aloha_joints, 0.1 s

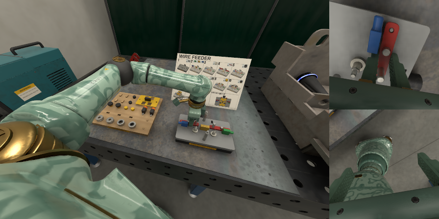R joints 136 50 -88 123 -98 126 -147, 334 -195 333, 0 0 -100, 0 -100 0, 110. L joints 98 31 -100 94 117 -95 22, 511 141 63, 0 0 -100, 93 36 0, 19. Torso joints 304. Base. Head 35 44. Camera 146 47 493, 59 41 -70, 57 -82 0
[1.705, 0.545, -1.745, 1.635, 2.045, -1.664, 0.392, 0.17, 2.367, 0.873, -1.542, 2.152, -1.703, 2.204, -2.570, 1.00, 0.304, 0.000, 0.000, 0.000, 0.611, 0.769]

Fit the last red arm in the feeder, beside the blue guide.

[1.706, 0.545, -1.745, 1.636, 2.045, -1.664, 0.393, 0.31, 2.368, 0.873, -1.541, 2.151, -1.703, 2.204, -2.571, 1.00, 0.304, 0.000, 0.000, 0.000, 0.610, 0.769]
